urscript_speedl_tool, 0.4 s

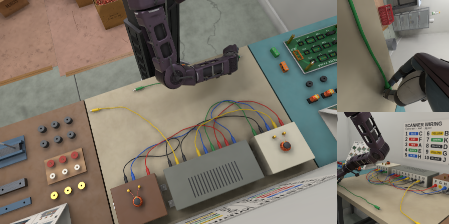R 262 954 629, 58 79 19, -31 0 95, 1, tips 13 30 104, 13 50 105, 5 37 56, -8 34 50, -18 33 45. Base. Camera 965, -5 93 36, 100 5 0

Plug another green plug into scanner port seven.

speedl(in_tool([-0.009, 0.000, -0.012, 0.00, 0.00, 0.00]), a=5)
rq_move(255)
set_thumb([0.000, 0.000, 0.000])
set_index([0.000, 0.000, 0.000])
set_middle([0.000, 0.003, -0.009])
set_ring([0.000, 0.002, -0.005])
set_little([0.000, 0.003, -0.004])
set_base([0.000, 0.000, 0.000])
